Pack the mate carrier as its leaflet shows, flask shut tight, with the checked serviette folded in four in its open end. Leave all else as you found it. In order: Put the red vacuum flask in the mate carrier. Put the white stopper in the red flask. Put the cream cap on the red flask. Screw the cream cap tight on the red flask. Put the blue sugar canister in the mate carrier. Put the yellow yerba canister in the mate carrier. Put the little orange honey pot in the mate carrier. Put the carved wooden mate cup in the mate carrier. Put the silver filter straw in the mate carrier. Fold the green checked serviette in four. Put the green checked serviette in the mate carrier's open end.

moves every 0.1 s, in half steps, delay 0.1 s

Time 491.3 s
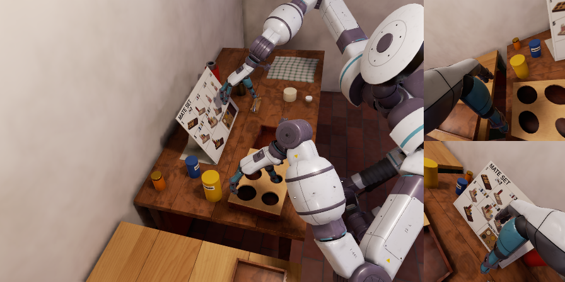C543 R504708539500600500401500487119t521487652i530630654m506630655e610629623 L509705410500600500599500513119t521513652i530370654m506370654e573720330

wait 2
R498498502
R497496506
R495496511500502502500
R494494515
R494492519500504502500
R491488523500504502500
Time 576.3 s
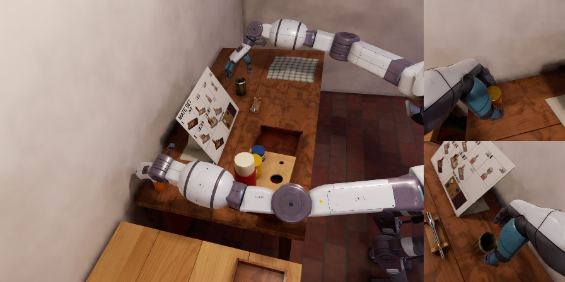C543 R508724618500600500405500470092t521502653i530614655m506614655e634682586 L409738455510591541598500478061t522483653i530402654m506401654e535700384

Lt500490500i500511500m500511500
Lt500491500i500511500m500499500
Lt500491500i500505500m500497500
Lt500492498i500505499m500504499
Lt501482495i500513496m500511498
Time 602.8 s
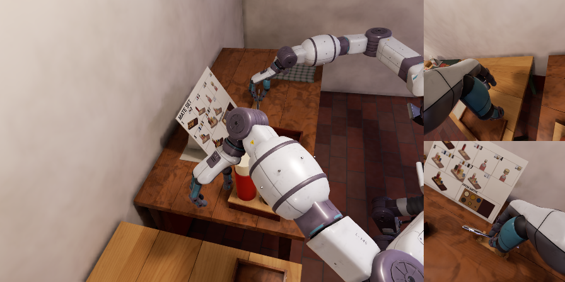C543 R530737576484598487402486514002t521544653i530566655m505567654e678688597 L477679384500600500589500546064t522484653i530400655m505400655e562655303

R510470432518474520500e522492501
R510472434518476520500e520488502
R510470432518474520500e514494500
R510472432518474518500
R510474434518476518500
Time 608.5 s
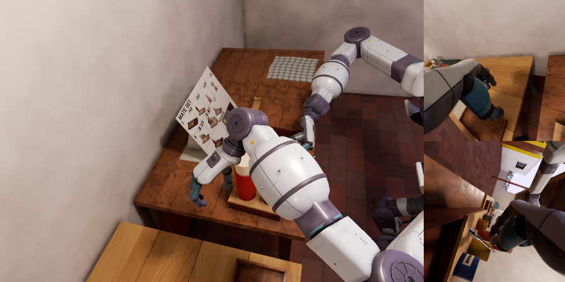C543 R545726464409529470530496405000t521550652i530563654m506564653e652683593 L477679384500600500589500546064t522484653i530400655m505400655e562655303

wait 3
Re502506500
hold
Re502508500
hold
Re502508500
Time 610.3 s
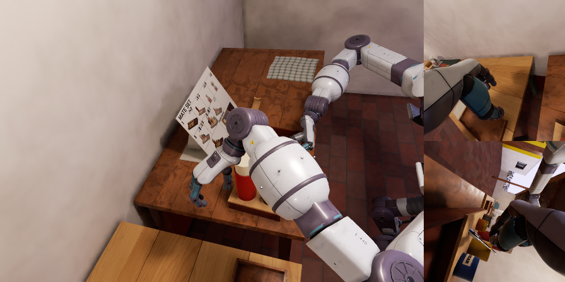C543 R545726464409529470530496405000t521550652i530563654m506564653e654693593 L477679384500600500589500546064t522484653i530400655m505400655e562655303

Re510540497
Re509544495
Re509542495
R498500500500500498500i499495498e505536493
R496498498503500494500t501500500i499502500m500506501e495522495
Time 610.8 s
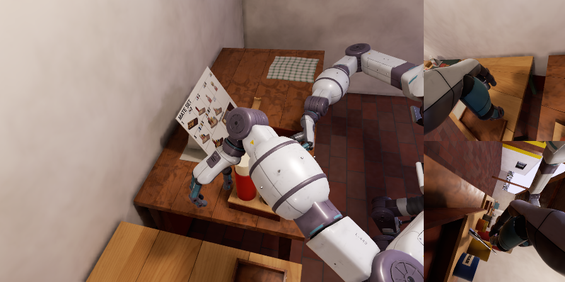C543 R545726464409529470530496405000t521550652i530563654m506564653e656705592 L477679384500600500589500546064t522484653i530400655m505400655e562655303

R492496497507500487500t501490501i500517502m500514501e481506494
R483492496508498479500t501484502i500512500m500515501e463488492
R479490496511498471500i500515500m500512501
R477488495512498466500
R475486495514498466500
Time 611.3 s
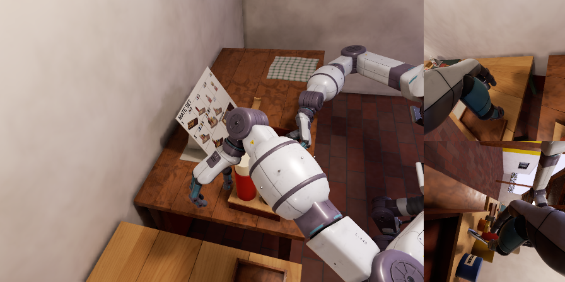C543 R541725463416547472531498405024t521535654i530579654m506581654e650703590 L477679384500600500589500546064t522484653i530400655m505400655e562656303

R475486493514498466500
R475486493512498466500
R475488493512498464500
R475490493514498466500
R477490493514498468500e434460468
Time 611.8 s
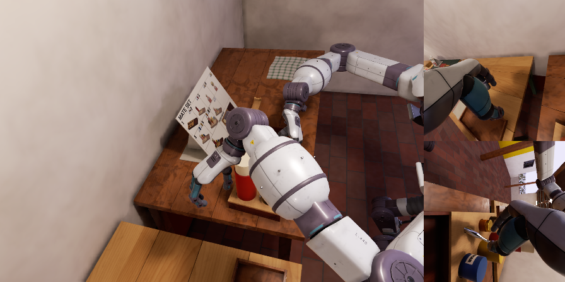C543 R536723462436573477532499405028t522534654i529582655m506582655e632695584 L477679384500600500589500546064t522484653i530400655m505400655e562655303

R479490492513498470500e442464471
R483492496509498477500e457474477
R490496497506500485500
hold
hold
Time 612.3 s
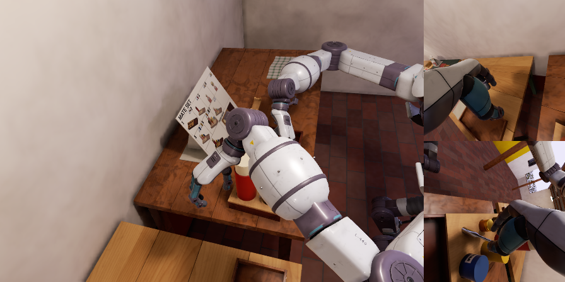C543 R532722460452586483534500406028t522534654i529582655m506582655e619688577 L477679384500600500589500546064t522484653i530400655m505400655e562656303

R496508498500500500500
R490516497
R485522496
R485522494
R487520495
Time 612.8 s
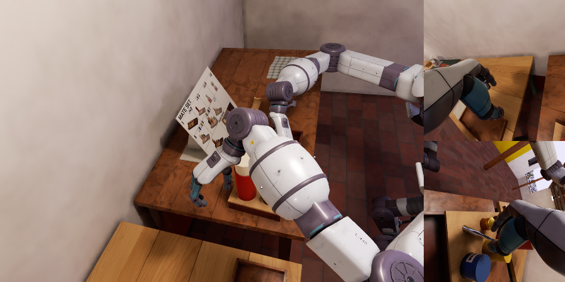C543 R530725460453586483534500406028t522534654i529582655m506582655e617689576 L477679384500600500589500546064t522484653i530400655m505400655e562656303

R490516497
R494510499
hold
hold
Rt500504500i500498500m500498500
Rt500508500i500495500m500495500
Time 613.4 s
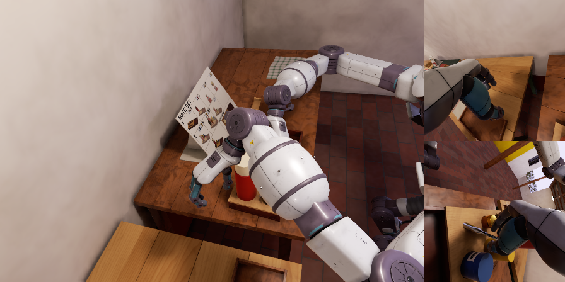C543 R528728459452586483534500406028t522534654i529582655m506582655e615691574 L477679384500600500589500546064t522484653i530400655m505400655e562656303

Ri500495500
Rt500506500i500495500m500495500
Rt500506500i500495500m500495500
Rt500506500i500495500m500495500
Rt500506500i500494500m500495500
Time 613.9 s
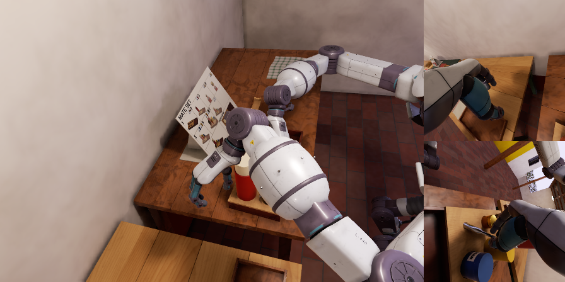C543 R528728459452586483534500406010t522544654i529575655m506574655e616691574 L477679384500600500589500546064t522484653i530400655m505400655e562656303

Rt500506500i500494500m500495500
Rt500501499i500496500m500499500
Rt500506498i500497499m500499499
Rt501511496i500495498m500497498
Rt501515495i500493497m500496498
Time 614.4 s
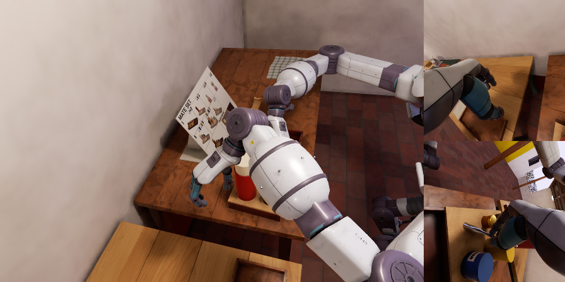C543 R528728459452586483534500406004t522546654i530571655m506571655e616691574 L477679384500600500589500546064t522484653i530400655m505400655e562656303

hold
Ri500492497m500495498
hold
R500498500500500502500
R506496503497502510500
R513492507494506519500
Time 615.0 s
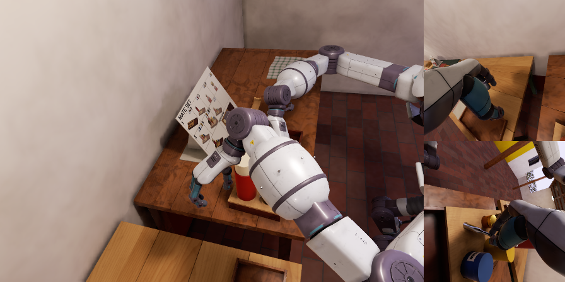C543 R528728459452586483534501406003t522548653i530571655m506571655e616691574 L477679384500600500589500546064t522484653i530400655m505400655e562656303

R517490508495510525500e548500533
R517490508495510525500e548498531
R517490508495508525500e548502529
R517494508493508525500
R519494506493508525500
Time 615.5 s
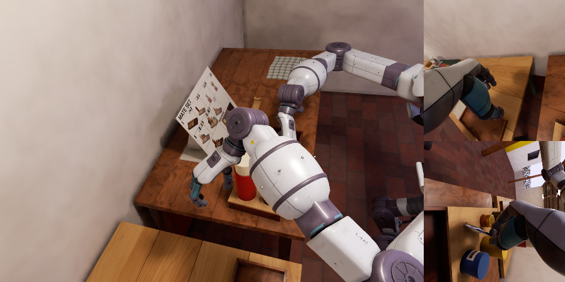C543 R531725461435574484526502404002t522548653i530571655m506571655e626692581 L477679384500600500589500546064t522484653i530400655m505400655e562655303

R519494506493508525500
R519494506495510525500
R521496508495510525500
R521496506495508527500
R521498506495508527500
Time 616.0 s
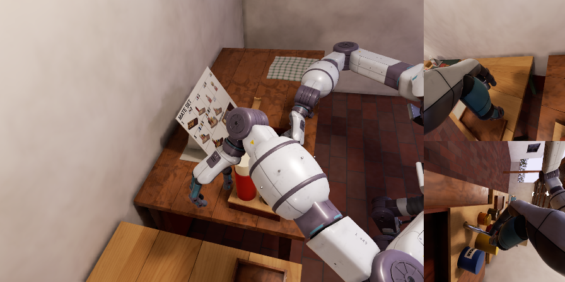C543 R536723463418556487517502402002t522548653i530571655m506571655e638696587 L477679384500600501589500546064t522484653i530400655m505400655e562655303

R521500506493508525500
R521500506493508525500
R521502504495508525500
R520502502495510527500
R518504502495510527500
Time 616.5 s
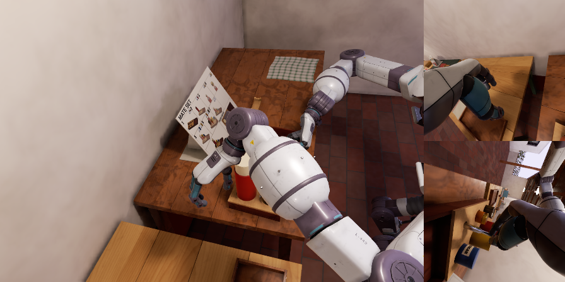C543 R541722464407536491510500400002t522548653i530571655m506571655e650709589 L477679384500600500589500546064t522484653i530400655m505400655e562655303

R517506504495508525500
R510504503496506517500
hold
hold
hold
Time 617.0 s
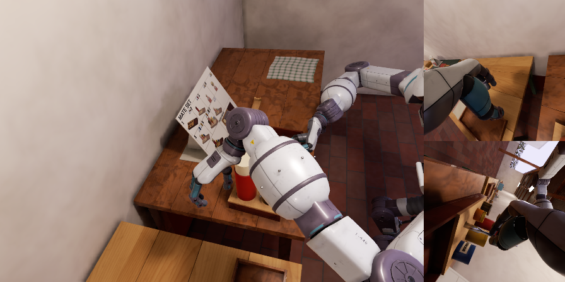C543 R544722465402520496504497400002t522548653i530571655m506571655e658725586 L477679385500600500589500546064t522484653i530400655m505400655e562655303

hold
R502508500
R502516500
R500524500
R500526500
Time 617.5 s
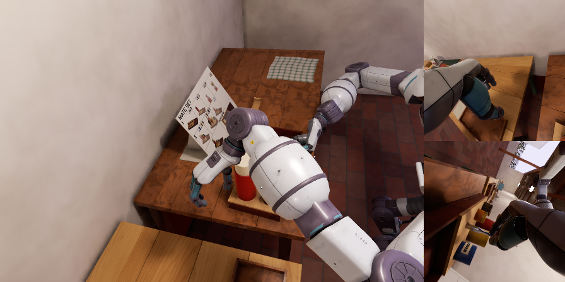C543 R544723465402520496504497400002t522548653i530571655m506571655e659726586 L477679384500600500589500546064t522484653i530400655m505400655e562655303

R500526500
R500526502
R500516500
R500506500
hold
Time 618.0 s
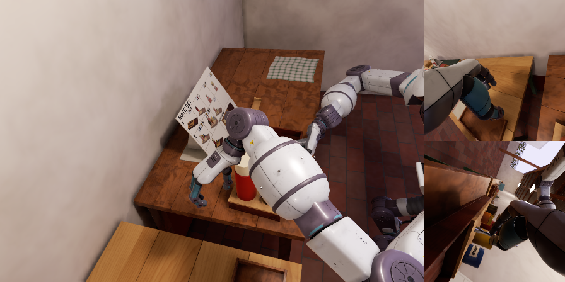C543 R544729465402520496504497400002t522548653i530571655m506571655e661729585 L477679384500600500589500546064t522484653i530400655m505400655e562655303

hold
Rt501509497i499493497m500496498
Rt500503499i500498499m500499499
Rt500499500i500501500m500501500
hold
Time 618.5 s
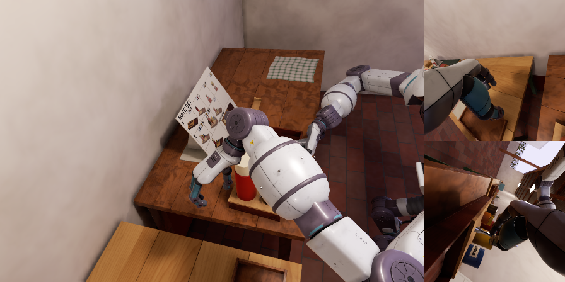C543 R544729465402520496504497400004t522547654i530571655m506571654e661729585 L477679384500600500589500546064t522484653i530400655m505400655e562655303

Ri500501500m500501500
Rt500499500i500501500m500501500
Rt500497500i500503500m500503500
Rt500492500i500506500m500506500
Rt500490500i500509500m500509500
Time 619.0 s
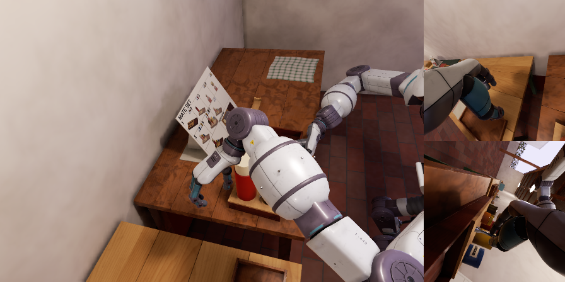C543 R544729465402520496504497400010t522544654i530574655m506574655e661729585 L477679384500600500589500546064t522484653i530400655m505400655e562655303

Rt500489500i500510500m500510500
Rt500491500i500509500m500509500
Ri500504500m500505500
hold
hold
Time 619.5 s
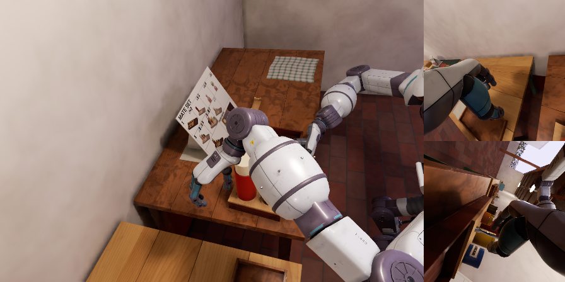C543 R544729465402520496504497400035t521530654i530586655m506587655e661729585 L477679384500600500589500546064t522484653i530400655m505400655e562655303

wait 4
R510492501500494500500
R519482504500486500500
R527476505500480500500
R531474506500478498500e518410534
R530470513500480496500t500499500i500501500e520404532
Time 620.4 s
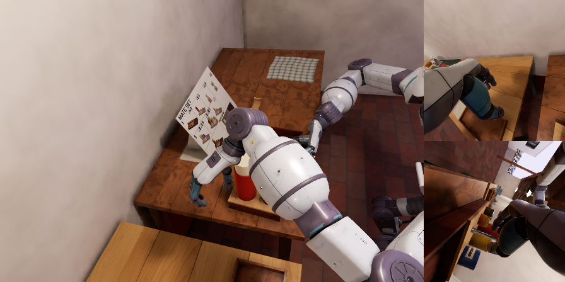C543 R547726465403519488512497401036t521530654i530586655m506587655e663720589 L477679384500600500589500546064t522484653i530400655m505400655e562655303

R519468528499492488500t500497500i500502500m500501500e521404528
R511468541500504480500i500502500e523410523
R504472550499512474500m500501500e522426516
R498474555498516470500e522440512
R495476557500520468500
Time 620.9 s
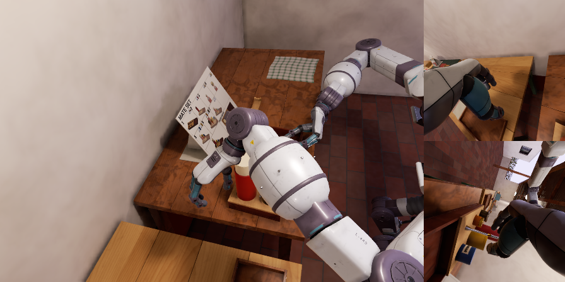C543 R552719473406531484515494401039t521528654i530588655m506588655e669698595 L477679384500600500589500546064t522484653i530400655m505400655e562655303

R495474557500520470500
R498474555500520470500
R499474557498522470500
R499474557498522470500
R496476555500520470500
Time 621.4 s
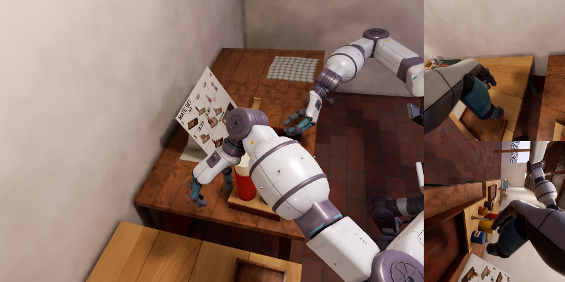C543 R552713491419558502492492401040t521528654i530588655m506588655e675686597 L477679384500600500589500546064t522484653i530400655m505400655e562655303

R492476555500520470500
R490478556500520470500
R490478556498520470500e492474501
R494480549499518474500
R496486537500514480500
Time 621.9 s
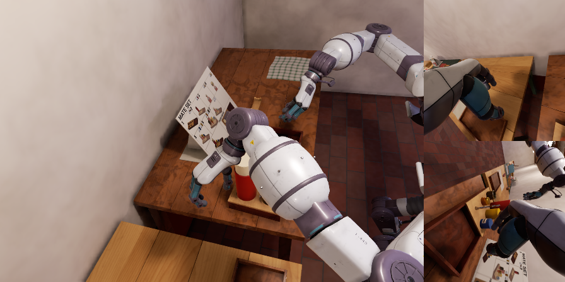C543 R551708504437576513475496403040t521528654i530588655m506588655e673681597 L477679384500600500589500546064t522484653i530400655m505400655e562655303

R499492522501510488500
R497494512
R500498504502502498500
R500500500
hold
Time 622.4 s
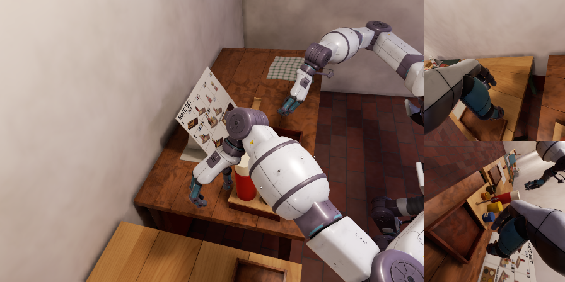C543 R551706510446582517468499405040t521528654i530588655m506588655e672679597 L477679384500600500589500546064t522484653i530400655m505400655e562655303

hold
B500498500
B500496500
B499493500
B499490500
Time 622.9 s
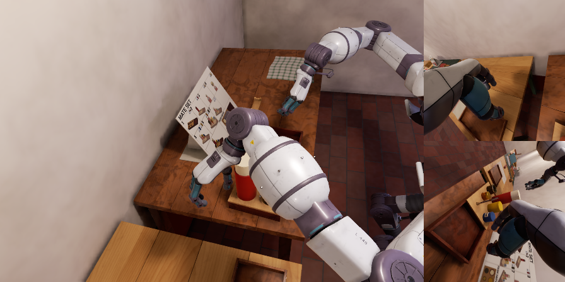C543 R551706511446582518468499405040t521528654i530588655m506588655e672679598 L477679385500600501589500546064t522484653i530400655m505400655e562655304

B499488500
B499486500
B498483500
B498480500
B498478500
